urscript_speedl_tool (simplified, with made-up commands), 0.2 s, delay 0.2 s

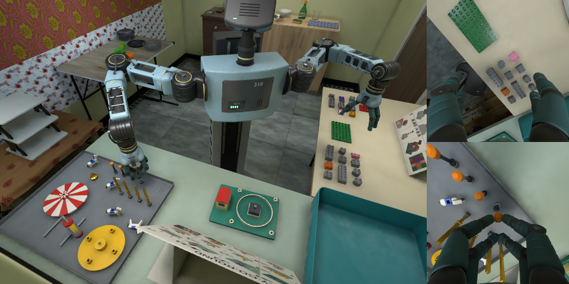R -294 698 561, 0 100 0, 92 0 39, 11, tips 18 -13 131, 19 14 131, -19 7 131, -19 -5 131. L 640 597 785, -1 100 -1, 54 0 -84, 112, tips 19 66 131, 19 -66 131, -19 -66 131, -19 66 131. Base. Camera 1575, 0 69 73, 100 -1 0

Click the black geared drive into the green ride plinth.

right: speedl(in_tool([-0.004, -0.003, 0.035, -0.11, 0.04, 0.00]), a=5)
right: rq_move(255)
right: set_thumb([0.000, 0.000, 0.000])
right: set_index([0.000, -0.006, -0.005])
right: set_middle([0.000, -0.005, -0.003])
right: set_ring([0.000, 0.000, 0.000])
left: speedl(in_tool([0.000, 0.000, 0.000, 0.00, 0.00, 0.00]), a=5)
left: rq_move(0)
left: set_thumb([0.000, 0.000, 0.000])
left: set_index([0.000, 0.000, 0.000])
left: set_middle([0.000, 0.000, 0.000])
left: set_ring([0.000, 0.000, 0.000])
set_base([0.000, 0.000, 0.00])
